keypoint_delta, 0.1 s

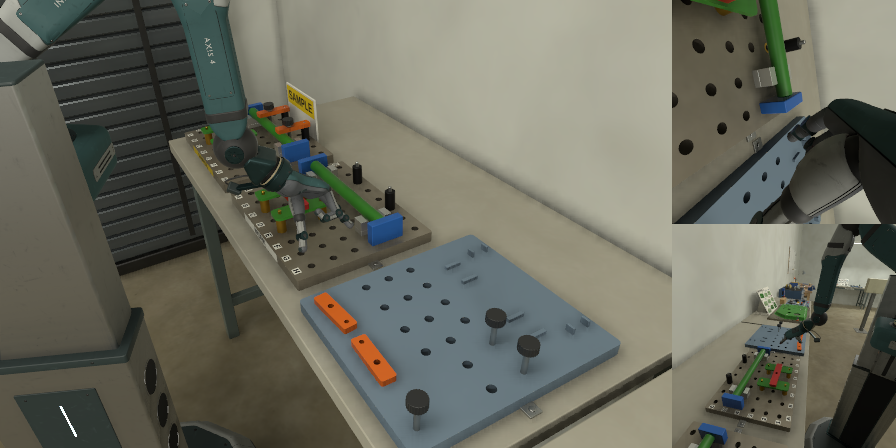R -51 564 838, 33 84 -42, 73 5 68, 72, tips 15 -13 123, 16 106 124, 6 44 74. Base. Camera 1529, -3 54 84, 100 6 0

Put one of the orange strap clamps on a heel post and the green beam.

R500500500503500502496500496t500501500i500500500m500500501 B475501445
